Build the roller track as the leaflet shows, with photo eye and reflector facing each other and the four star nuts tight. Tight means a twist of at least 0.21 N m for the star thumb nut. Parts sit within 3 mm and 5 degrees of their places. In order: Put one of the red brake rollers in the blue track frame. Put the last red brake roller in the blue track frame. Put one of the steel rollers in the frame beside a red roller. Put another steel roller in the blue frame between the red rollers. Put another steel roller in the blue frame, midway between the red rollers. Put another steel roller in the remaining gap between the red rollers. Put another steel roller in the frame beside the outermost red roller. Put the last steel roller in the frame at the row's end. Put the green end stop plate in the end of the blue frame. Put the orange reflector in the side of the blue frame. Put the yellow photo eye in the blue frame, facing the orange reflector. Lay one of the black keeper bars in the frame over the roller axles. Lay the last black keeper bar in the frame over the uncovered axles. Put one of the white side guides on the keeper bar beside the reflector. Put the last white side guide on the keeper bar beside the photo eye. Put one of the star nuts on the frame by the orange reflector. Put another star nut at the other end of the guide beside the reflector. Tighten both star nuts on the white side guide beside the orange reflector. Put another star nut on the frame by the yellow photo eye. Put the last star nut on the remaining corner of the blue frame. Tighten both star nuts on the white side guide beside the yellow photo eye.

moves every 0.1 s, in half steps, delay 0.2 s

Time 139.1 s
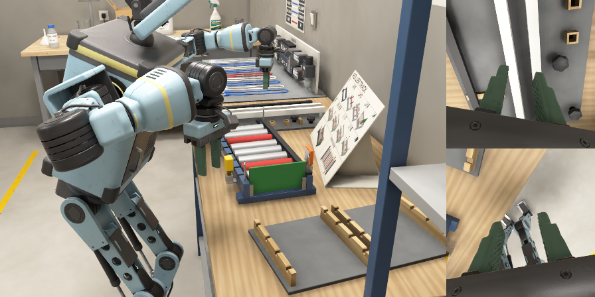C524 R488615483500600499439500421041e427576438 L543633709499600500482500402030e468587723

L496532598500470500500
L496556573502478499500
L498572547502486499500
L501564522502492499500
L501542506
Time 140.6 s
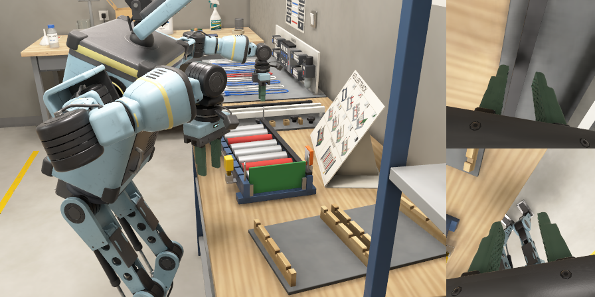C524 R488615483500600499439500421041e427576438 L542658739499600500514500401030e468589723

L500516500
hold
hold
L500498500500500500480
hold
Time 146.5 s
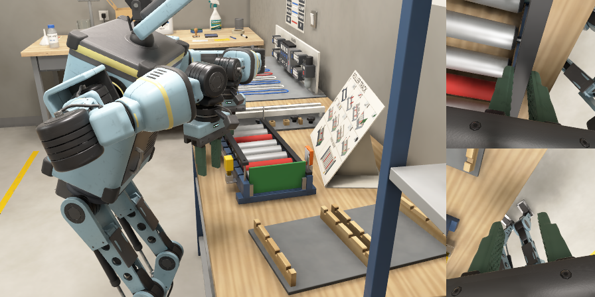C524 R488615483500600499439500421041e427576438 L500638590499600500402499481018e525593662

L498554501
L498544501
L500528500
L500514500
hold
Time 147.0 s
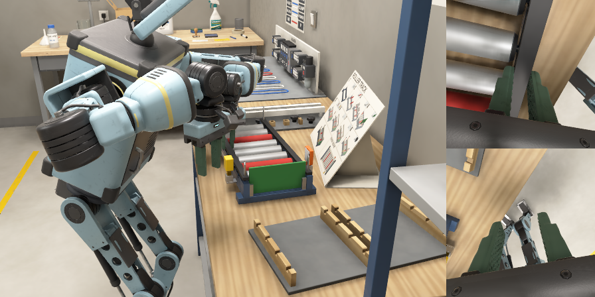C524 R488615483500600499439500421041e427576438 L500650590499600500402499481018e524601663

L500500500500502500500
hold
L500500500500500500510
L500500500500500500508
hold
hold
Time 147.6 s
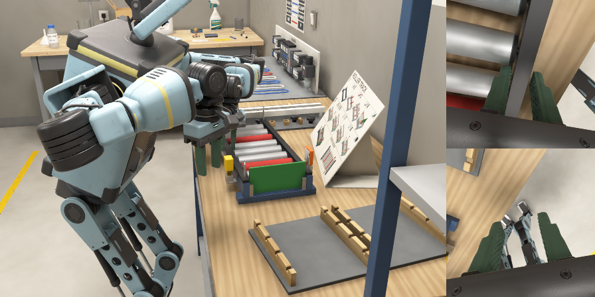C524 R488615483500600499439500421041e427576438 L500651590499600500402499481028e524602663

hold
hold
L500476500
L501450502
L507428517500494500500
L515418540500486500500e493446542
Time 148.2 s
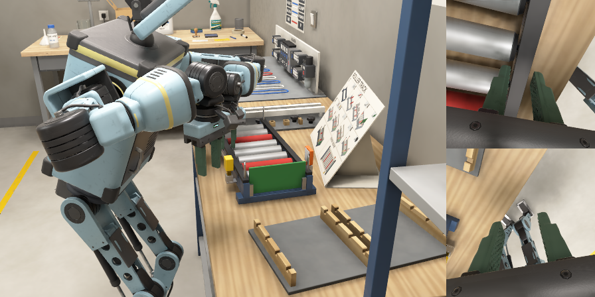C524 R488615483500600499439500421041e427576438 L500648590499600500402499481026e524601663

L526438568500476500500e478456576
L533470589500468500508e459480600
L537490601500464500500e443494613
L538498603503464501500e435496611
L538500603503464501500
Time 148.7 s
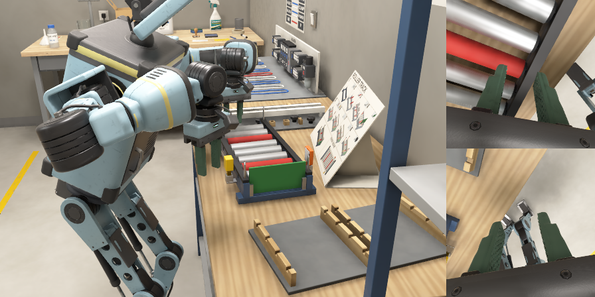C524 R488615483500600499439500421041e427576438 L506633606499600500408499461034e520591679

L538500603502464499500
L538502603502464499500
L539500602500464500500
L539500602500464500500
L538500603502464499500
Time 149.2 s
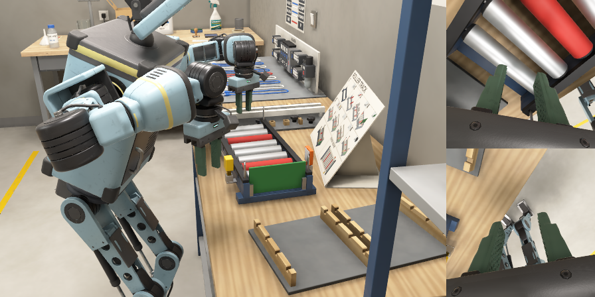C524 R488615483500600499439500421041e427576438 L517633635499600500426499432034e499590706

L538500603502464499500
L539500602502464499500
L538500600502462499500
L537500601502462499500
L538500603502464499500
